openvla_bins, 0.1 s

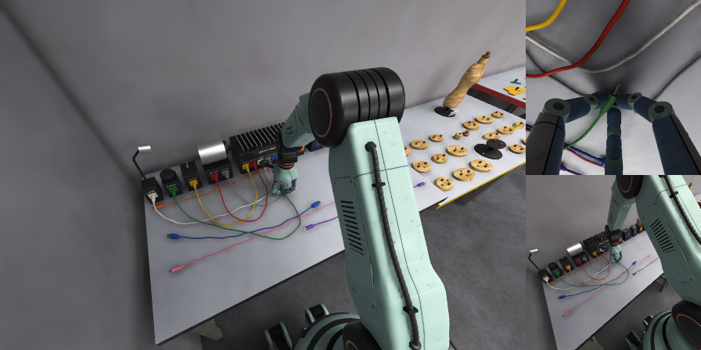R 81 61 831, 0 67 75, 80 -45 40, 13, tips 0 -18 147, 10 7 147, -10 7 147. Base. Camera 681, 0 -67 -75

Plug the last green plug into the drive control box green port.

128 128 128 128 128 128 49 128 128 127 129 128 128 126 129 128 128 128 128
